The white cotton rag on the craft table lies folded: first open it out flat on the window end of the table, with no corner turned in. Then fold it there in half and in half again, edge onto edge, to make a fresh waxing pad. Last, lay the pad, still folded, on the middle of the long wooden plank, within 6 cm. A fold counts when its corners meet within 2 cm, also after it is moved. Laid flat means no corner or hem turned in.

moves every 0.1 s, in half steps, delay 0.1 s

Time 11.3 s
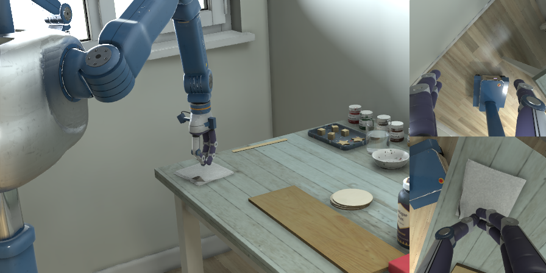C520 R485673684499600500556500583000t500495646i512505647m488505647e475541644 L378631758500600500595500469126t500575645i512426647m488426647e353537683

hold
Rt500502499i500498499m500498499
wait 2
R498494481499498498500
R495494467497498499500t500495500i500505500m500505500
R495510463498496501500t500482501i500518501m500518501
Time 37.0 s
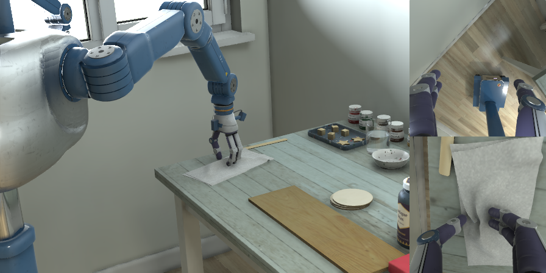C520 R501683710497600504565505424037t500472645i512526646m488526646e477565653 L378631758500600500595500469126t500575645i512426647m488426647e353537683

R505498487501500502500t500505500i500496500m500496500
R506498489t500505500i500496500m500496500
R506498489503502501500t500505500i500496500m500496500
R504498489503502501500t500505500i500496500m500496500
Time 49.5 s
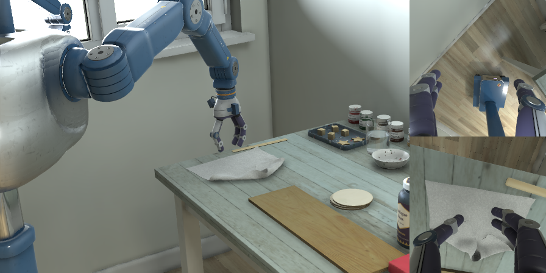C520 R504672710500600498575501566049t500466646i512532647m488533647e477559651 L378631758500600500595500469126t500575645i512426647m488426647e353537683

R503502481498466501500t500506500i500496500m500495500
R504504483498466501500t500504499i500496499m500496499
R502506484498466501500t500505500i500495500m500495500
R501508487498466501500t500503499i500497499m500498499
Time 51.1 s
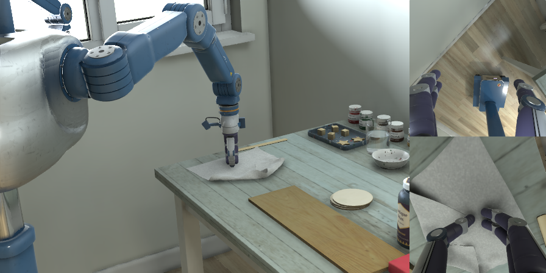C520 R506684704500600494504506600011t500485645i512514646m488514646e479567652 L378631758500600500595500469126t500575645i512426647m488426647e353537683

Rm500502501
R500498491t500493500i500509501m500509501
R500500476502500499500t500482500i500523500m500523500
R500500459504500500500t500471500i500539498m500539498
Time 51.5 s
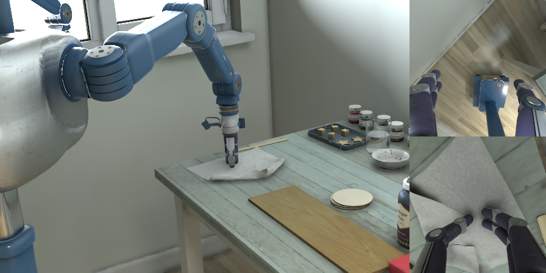C520 R506684704500600494504506600016t500482645i512516646m488516646e479566652 L378631758500600500595500469126t500575645i512426647m488426647e353537683

R498500451t500465500i500552495m500552495
R500502450502500499500t500462500i500559489m500559489
R500500450t500470499i500547487m500548487
R500498454t500481499i500513500m500514499
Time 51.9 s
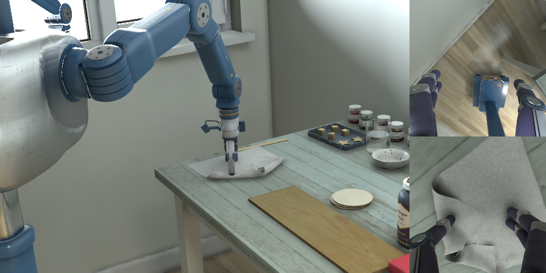C520 R505684696499600497503503600108t500444647i512569643m488569644e482560648 L378631758500600500595500469126t500575645i512426647m488426647e353537683

R500496470t500493499i500490507m500491507
R499496483t500498500i500483510m500483510
R499492478m500488506
R499488463
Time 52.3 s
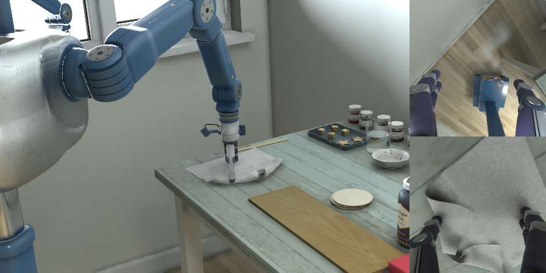C520 R505684690500600497503503600126t500426646i512579644m488580644e485557646 L378631758500600500595500469126t500575645i512426647m488426647e353537683

R500488445502502499500i500497501m500497501
R501486436
R502466445502500499500
R500444461
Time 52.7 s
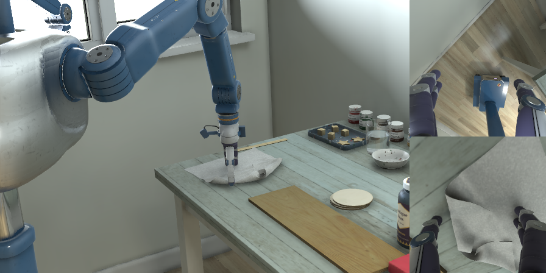C520 R504682681499600498504502600126t500426646i512573647m488574646e490552639 L378631758500600500595500469126t500575645i512426647m488426647e353537683

R500442476499500498500
R501450482499502498500
R501470487
R502488490
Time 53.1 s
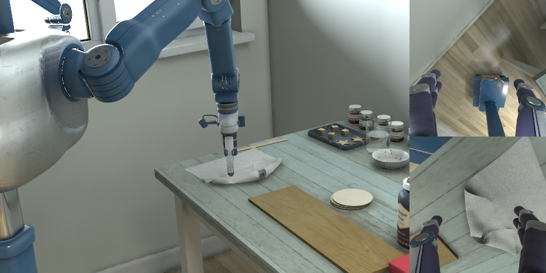C520 R504672677499600500503500600126t500426646i512573647m488573646e493543630 L378631758500600500595500469126t500575645i512426647m488426647e353537683

hold
hold
R499498498t500505500i500494500m500494500
R498498505t500512500i500488500m500488500
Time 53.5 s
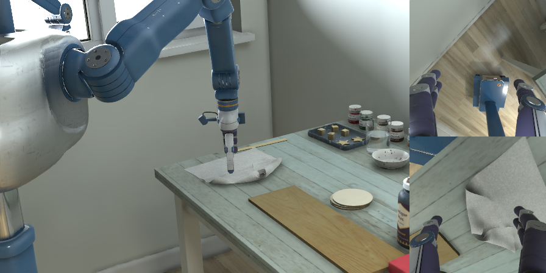C520 R505670676499600499504501600126t500426646i512573647m488573646e493542629 L378631758500600500595500469126t500575645i512426647m488426647e353537683

R500498509499498498500i500489500m500488500
R500498511t500509499i500490499m500489499
R500500511t500507500i500489500m500489500
R500500509t500506500i500489500m500488500
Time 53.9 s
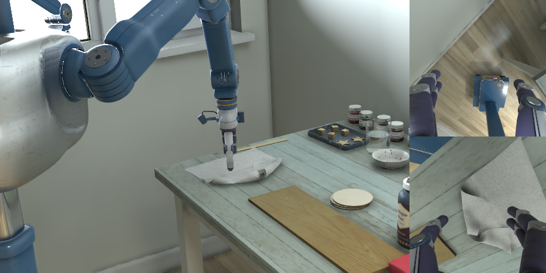C520 R504670679500600499503501600107t500437646i512561647m488561647e490543633 L378631758500600500595500469126t500575645i512426647m488426647e353537683

R500498509t500506500i500488500m500488500
R500498511t500507500i500489500m500488500
R500500511500498500500t500508500i500489500m500488500
R498502510497498499500t500508500i500488500m500488500
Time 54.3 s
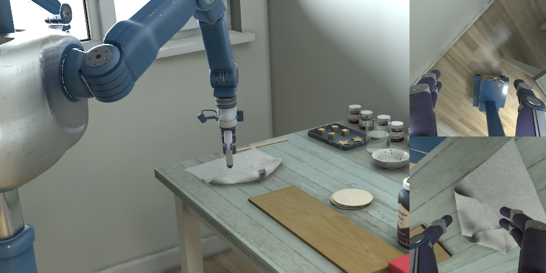C520 R504671683500600499503501600083t500446646i512546647m488545647e488544636 L378631758500600500595500469126t500575645i512426647m488426647e353537683

R500502509t500509500i500488500m500488500
R500502509t500509500i500488500m500488500
R500504509500500500500t500509500i500488500m500488500
R499506507t500511500i500487500m500488500
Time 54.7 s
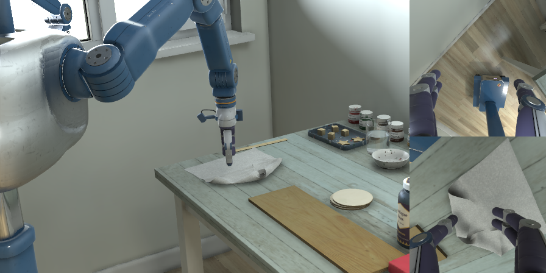C520 R504671686500600498502502600062t500455646i512534647m488533647e486546639 L378631758500600500595500469126t500575645i512426647m488426647e353537683

R501508506t500512500i500487500m500488500
R500510504499500498500t500512500i500494500m500495500
R500510504t500513500i500495500m500495500
R500510504500498500500t500513500
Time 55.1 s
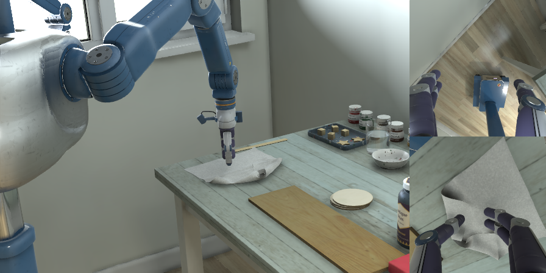C520 R503674689500600497502503600032t500470646i512518647m488518647e484549642 L378631758500600500595500469126t500575645i512426647m488426647e353537683

R501512502498498501500t500503499i500496499m500496499
R500512500t500504498i500495498m500495498
R501512502t500503500i500500499m500501500
R500512500i500502501m500502501
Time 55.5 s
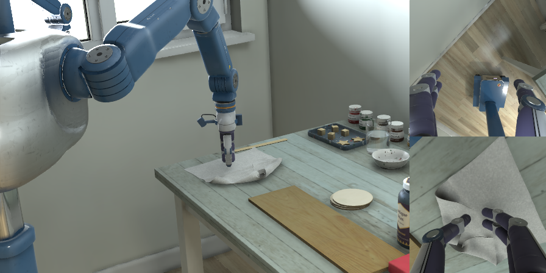C520 R503677691499600496500504600018t500479645i512514646m488514646e483552645 L378631758500600500595500469126t500575645i512426647m488426647e353537683

R500512500499500498500i500502501m500502501
R500512500t500501500
R500514500
R500514500
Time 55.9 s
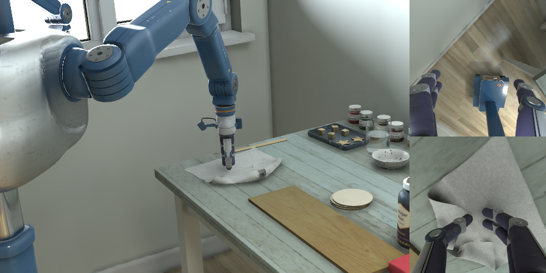C520 R503680692500600496500504600016t500482646i512516647m488516647e482555647 L378631758500600500595500469126t500575645i512426647m488426647e353537683

R501514497
R500512496
hold
hold
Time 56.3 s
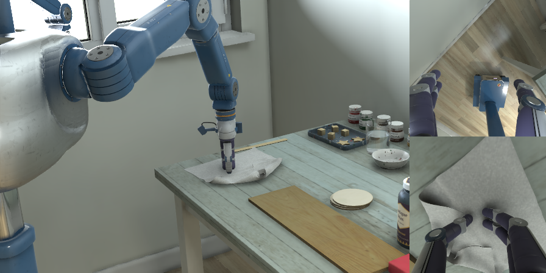C520 R503684693500600496500504600016t500483646i512515646m488515646e482558648 L378631758500600500595500469126t500575645i512426647m488426647e353537683

Ri500501500
hold
R502500490t500494500i500508501m500508501
R502502475502500499500t500480499i500522500m500522500
R501502458t500465499i500538499m500538499
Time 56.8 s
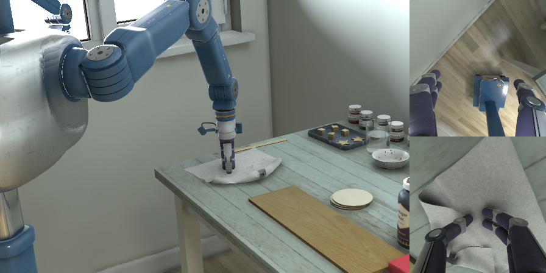C520 R503684693500600496500504600016t500482645i512515646m488515646e482558648 L378631758500600500595500469126t500575645i512426647m488426647e353537683

R502502449502500499500t500464499i500552495m500552495
R502502449t500465500i500560489m500560489
R504502448t500473500i500548487m500549487
R503498451t500485500i500515498m500516497
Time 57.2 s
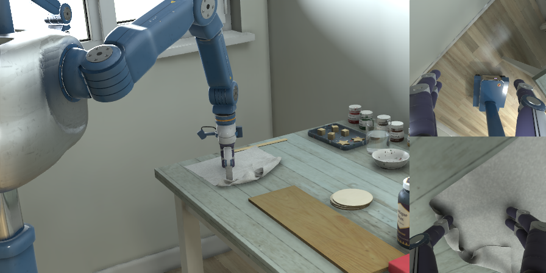C520 R503684685500600498500502600110t500441646i512569644m488568644e486554643 L378631758500600500595500469126t500575645i512426647m488426647e353537683

R500496465t500493499i500490506m500491506
R502496480i500483509m500483509
R501492478t500499500i500488506m500487507
R501486467500502500500i500494503
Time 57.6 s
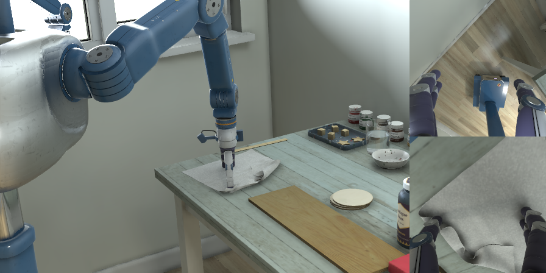C520 R503684679500600498500502600126t500426645i512579643m488580643e489553640 L378631758500600500595500469126t500575645i512426647m488426647e353537683

R502484449
R502482440t500501500
R502464454
R500444470499500498500
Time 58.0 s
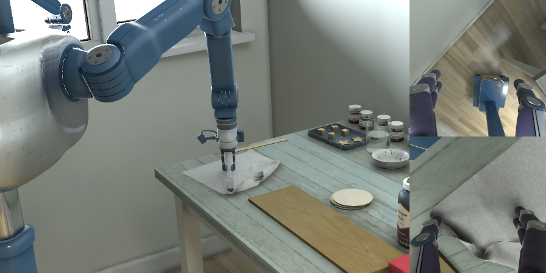C520 R503682672499600498500502600126t500425646i512573646m488574647e495549633 L378631758500600500595500469126t500575645i512426647m488426647e353537683

R500442480
R500454485500500500500
R501474487500500500500
hold
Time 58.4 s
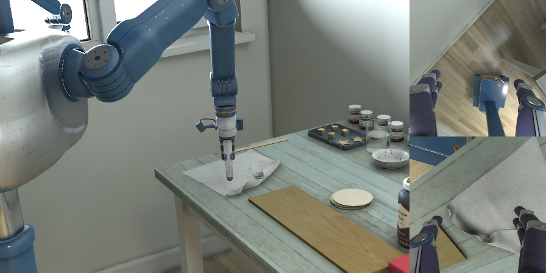C520 R503672668499600499500501600126t500426645i512573646m488573647e498542623 L378631758500600500595500469126t500575645i512426647m488426647e353537683

hold
hold
R503496497499492498500t500505500i500494500m500495500
R507496506499484498500t500512500i500487500m500489500
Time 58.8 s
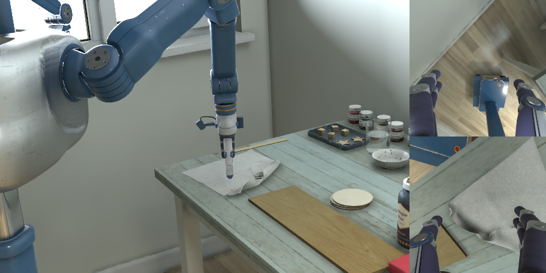C520 R503670668499600499500501600126t500426645i512573646m488573647e498541623 L378631758500600500595500469126t500575645i512426647m488426647e353537683

R509498511499480498500t500512500i500488500m500489500
R509500511499480498500t500509500i500489500m500490500
R510498513499480498500t500506500i500489500m500490500
R510498513500480500500t500505500i500488500m500490500
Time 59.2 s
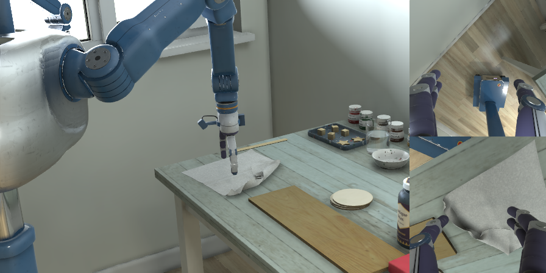C520 R504671672500600499486501599104t500439646i512559647m488561647e495542627 L378631758500600500595500469126t500575645i512426647m488426647e353537683

R510498513500478500500t500505500i500489500m500490500
R510498513499478498500t500507500i500488500m500490500
R510498513499480498500t500508500i500488500m500490500
R511498515499480498500t500508500i500488500m500489500
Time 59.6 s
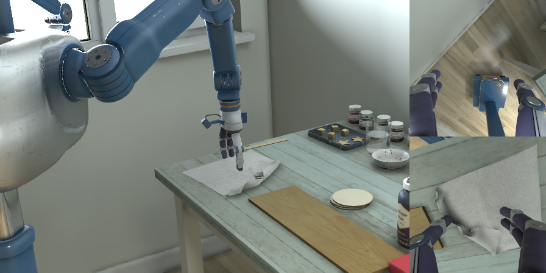C520 R506671676500600499472501596087t500444646i512547647m488550647e493543630 L378631758500600500595500469126t500575645i512426647m488426647e353537683

R511498515501480497500t500508500i500488500m500489500
R511498515501478497500t500509500i500488500m500488500
R509498516500478500500t500509500i500488500m500488500
R509498516500480500500t500510500i500488500m500487500
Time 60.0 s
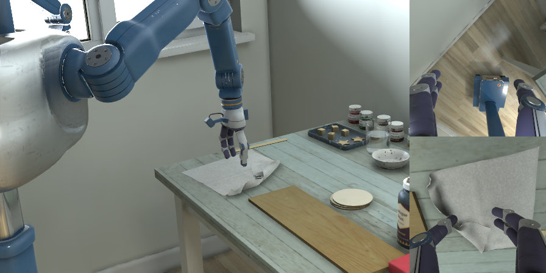C520 R509671682502600499456502590061t500456646i512531647m488536647e491545634 L378631758500600500595500469126t500575645i512426647m488426647e353537683

R511498515499480498500t500512500i500488500m500487500
R511500515499478498500t500512500i500494500m500488500
R510502513499478498500t500513499i500495499m500493499
R511502515499480498500t500513499m500495499
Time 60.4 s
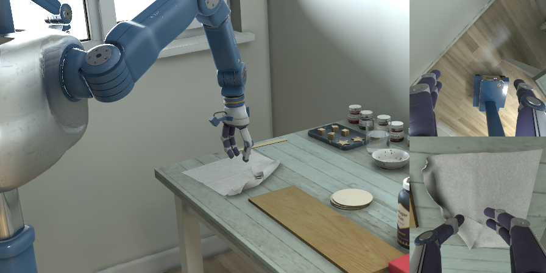C520 R510671687502600499442502581034t500469646i512518647m488521647e489548637 L378631758500600500595500469126t500575645i512426647m488426647e353537683

R511504515499480498500t500502499i500497499m500496499
R508506514499480498500t500503499i500495499m500494499
R507510512499478498500t500501500i500501500m500499500
R507512510499478498500t500505499i500499499m500499499
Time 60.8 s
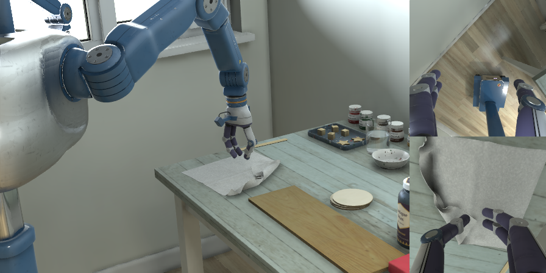C520 R513673691502600498430503571020t500477645i512515646m488515646e488551641 L378631758500600500595500469126t500575645i512426647m488426647e353537683

R508514508499480498500t500503501i500502501m500502501
R507516506500480500500t500501501i500502501
R505518502500480500500t500501500i500499500m500499500
R503516503499484498500t500501500i500501500m500501500
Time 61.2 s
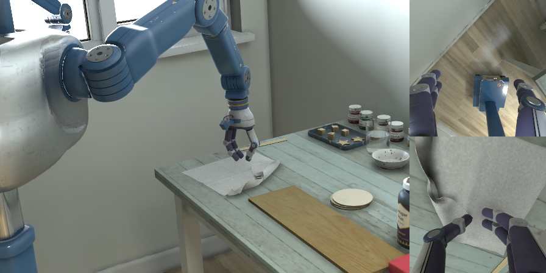C520 R514676694503600498420504560017t500481645i512515646m488515646e487556644 L378631758500600500595500469126t500575645i512426647m488426647e353537683

R503516503499490498500t500502500i500500501
R503518503i500501500
R504520498
R503518497
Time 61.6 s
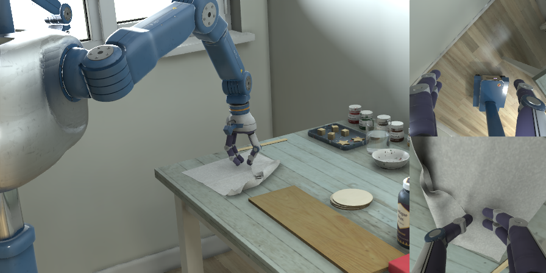C520 R515681696503600498414504551016t500483645i512516647m488516647e486561646 L378631758500600500595500469126t500575645i512426647m488426647e353537683

R499512494
hold
Ri500500501
R501500493
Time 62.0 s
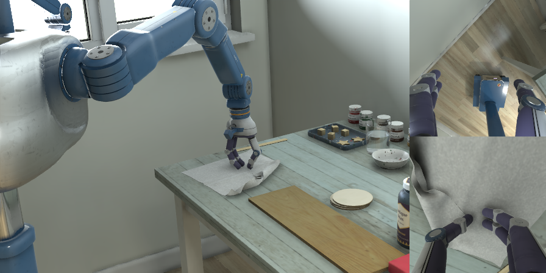C520 R515684697503600498414504551015t500483645i512516646m488515646e486563647 L378631758500600500595500469126t500575645i512426647m488426647e353537683

R505500491t500493500i500507501m500508501
R517500484500502500500t500479499i500522500m500523500
R532500473501502502500t500463498i500538498m500539498
R539502470t500463499i500552495m500552495
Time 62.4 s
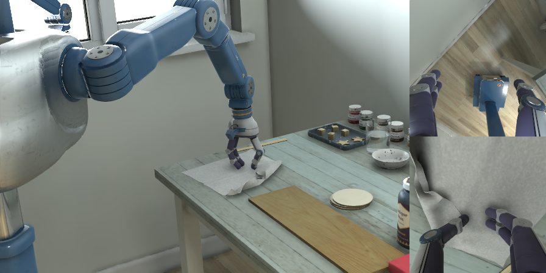C520 R517683696503600498414503552039t500470645i512526646m488526646e487563646 L378631758500600500595500469126t500575645i512426647m488426647e353537683

R541502469t500465500i500559489m500559489
R538500468t500478501i500549486m500549486
R537498471500500500500t500488501i500519496m500517497
R524496479t500493500i500492507m500491507
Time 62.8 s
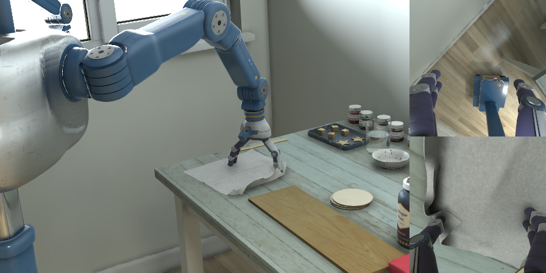C520 R525684691501600499414502552126t500430646i512590636m488591636e492564642 L378631758500600500595500469126t500575645i512426647m488426647e353537683

R511496484t500493498i500482510m500481510
R513492484t500496498i500485507m500485507
R524488479i500492503
R537486471t500501501
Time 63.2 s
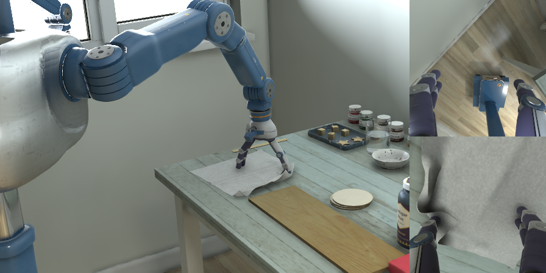C520 R528684689501600499414501551126t500423644i512576645m488576645e495565639 L378631758500600500595500469126t500575645i512426647m488426647e353537683

R543484464500502500500t500502501
R535464470i500499501
R522442480500500500500
R511438486500500500500
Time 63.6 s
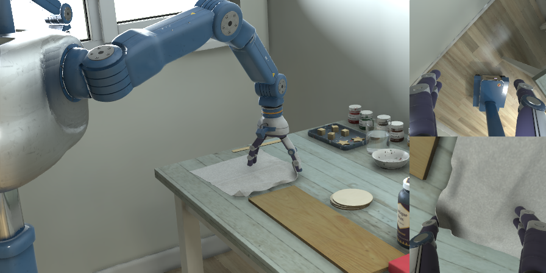C520 R536678684500600500414500552126t500425645i512574646m488573646e499563634 L378631758500600500595500469126t500575645i512426647m488426647e353537683

R503452488
R502472490
hold
R500496491
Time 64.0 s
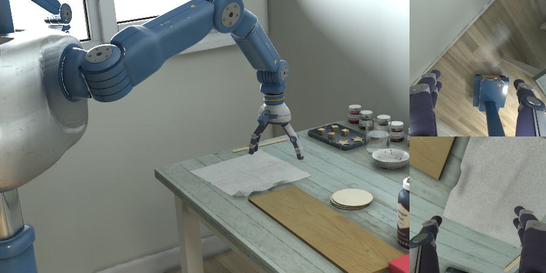C520 R537670683500600500414500551126t500426645i512573647m488573646e501557630 L378631758500600500595500469126t500575645i512426647m488426647e353537683

hold
R498496490500504500500t500506500i500494500m500493500
R493496483500512500500t500513500i500488500m500487500
R487496480499520498500t500512500i500489500m500488500
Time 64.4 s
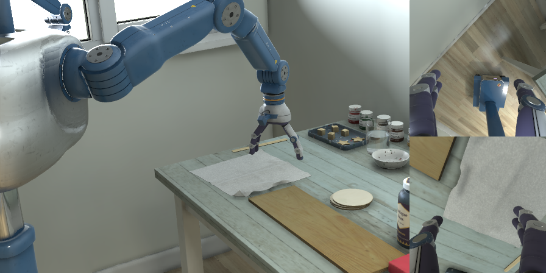C520 R537670683500600500415500552126t500427645i512571647m488571647e501557630 L378631758500600500595500469126t500575645i512426647m488426647e353537683

R483498477497526499500t500509500i500490499m500489500
R483498475498526501500t500506500i500490500m500488500
R483496475498526501500t500505500i500489500m500488500
R483496475499526498500t500506500i500488500m500488500
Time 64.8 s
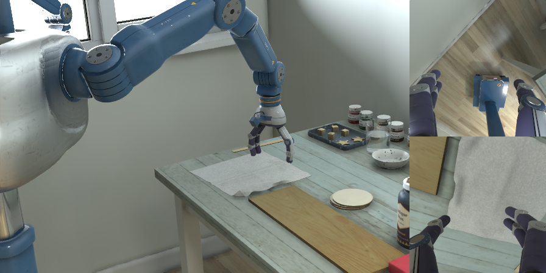C520 R533671680499600499426500567096t500441646i512555647m488553647e501554627 L378631758500600500595500469126t500575645i512426647m488426647e353537683

R483496475499526498500t500507500i500489500m500488500
R483498475497526499500t500508500i500489500m500488500
R483496475497526499500t500508500i500488500m500488500
R481496476498526501500t500509500i500488500m500488500
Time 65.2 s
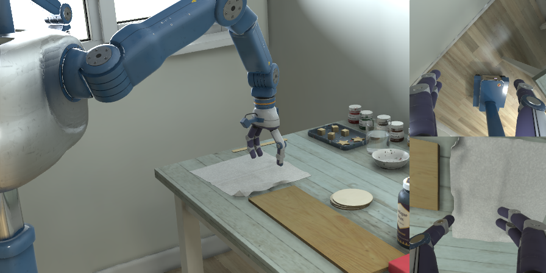C520 R530671676500600499440501580074t500450646i512542647m488539647e502552625 L378631758500600500595500469126t500575645i512426647m488426647e353537683

R481498476500526500500t500509500i500488500m500488500
R482498473499528498500t500509500i500488500m500488500
R484496472497528499500t500511500i500488500m500495500
R483496475497526499500t500512500i500494500m500495500
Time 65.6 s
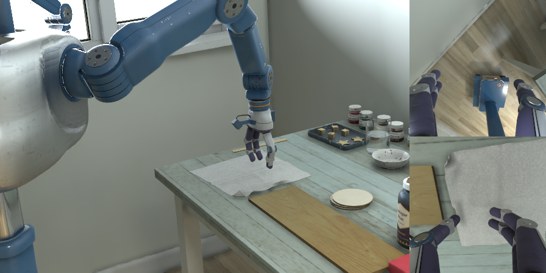C520 R526671673500600499457501590049t500460646i512527647m488525647e503550622 L378631758500600500595500469126t500575645i512426647m488426647e353537683

R483496475497526499500t500512500i500495500m500497500
R482498473498526501500t500509500i500499500m500499500
R482498473498526501500t500503499i500496499m500496499
R483498475499526498500t500505500i500499500m500499500
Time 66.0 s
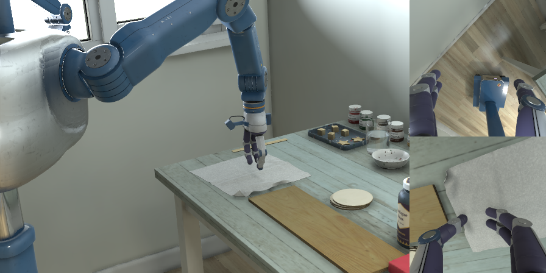C520 R522671670499600498472502596032t500473646i512522647m488522647e504548619 L378631758500600500595500469126t500575645i512426647m488426647e353537683

R482500473499526498500t500503499i500497499m500497499
R482500473497524499500t500504500i500501500m500500501
R483502475497524499500t500502499i500498499m500498499
R483506475498526501500t500501500i500501500m500501500
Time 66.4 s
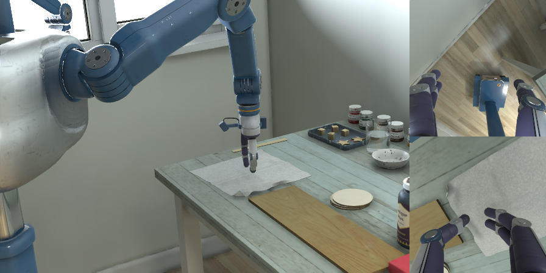C520 R518672666499600498493502600026t500477645i512520646m488520647e504547617 L378631758500600500595500469126t500575645i512426647m488426647e353537683

R484508474498528501500
R485510476499526498500
R488514477499526498500
R489516479497526499500
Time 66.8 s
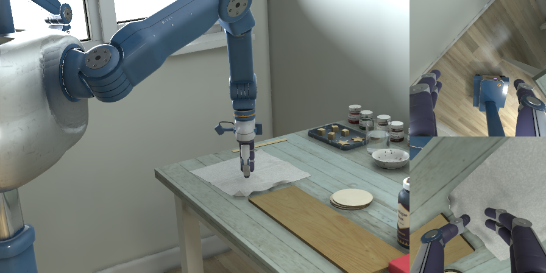C520 R515675664499600498512503599026t500478645i512520646m488521646e505548616 L378631758500600500595500469126t500575645i512426647m488426647e353537683

R491516480497524499500
R492516482499522498500
R492516482500514500500
R492516482
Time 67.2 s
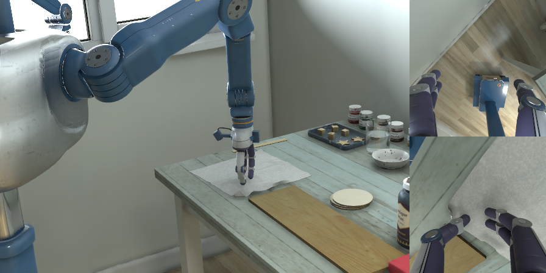C520 R513679662499600497529503596026t500478645i512520646m488521646e505550618 L378631758500600500595500469126t500575645i512426647m488426647e353537683

R494518485
R496516486
R498508486
R499500487
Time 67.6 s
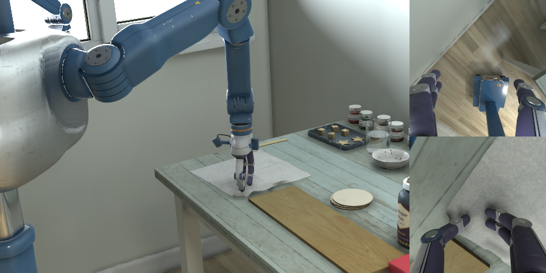C520 R512684662498600497529503596026t500478645i512520646m488520646e505553621 L378631758500600500595500469126t500575645i512426647m488426647e353537683

Ri500501501
Rm500501501
R497498484t500493500i500509501m500508501
R496498476t500481501i500524501m500523501
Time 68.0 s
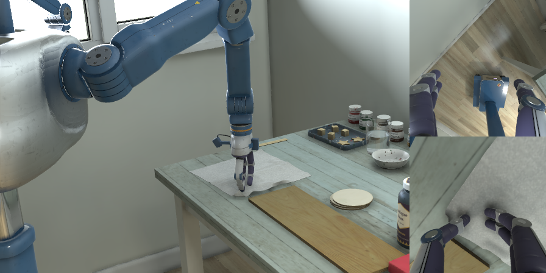C520 R512684662498600497529503596026t500478645i512520646m488520646e505553621 L378631758500600500595500469126t500575645i512426647m488426647e353537683

R492500466t500471501i500540499m500539499
R490500461t500474500i500544496m500543497
R491502460i500537494m500537495
R496502460t500491499i500524494m500524494
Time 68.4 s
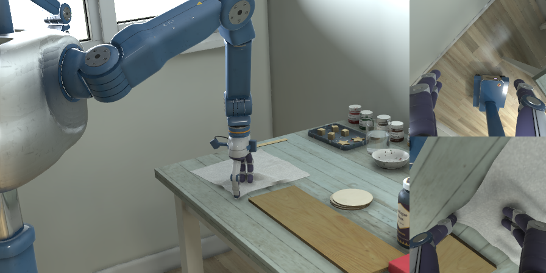C520 R510684657498600498530502595087t500452646i512559645m488554646e507553617 L378631758500600500595500469126t500575645i512426647m488426647e353537683

R494500461t500490498i500496501
R495498469t500490498i500485504m500510497
R497494477499498498500t500500499i500489505m500494504
R497482477t500508501i500491504m500485506
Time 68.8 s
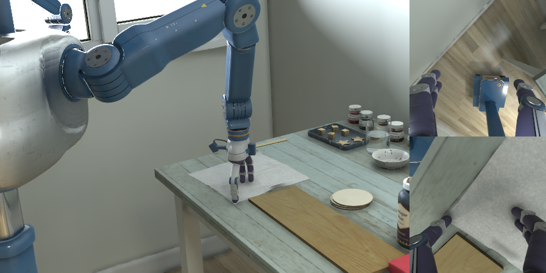C520 R509684654498600498530503595109t500443645i512564644m488573641e509553613 L378631758500600500595500469126t500575645i512426647m488426647e353537683

R496468476t500513501i500491502m500482505
R498450479500500500500t500512501i500492501m500485503
R498436481
R498440481500500500500t500490500i500499500m500498500
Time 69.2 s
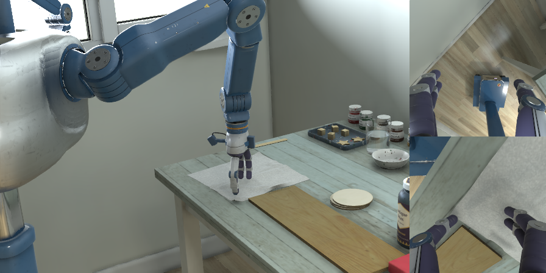C520 R509678653499600499529502596084t500455645i512555647m488556647e511552604 L378631758500600500595500469126t500575645i512426647m488426647e353537683

R497452484500500500500t500487500i500499499
R499472483t500494500i500495500m500496500
R500488485t500497499i500500499m500500499
Ri500502500
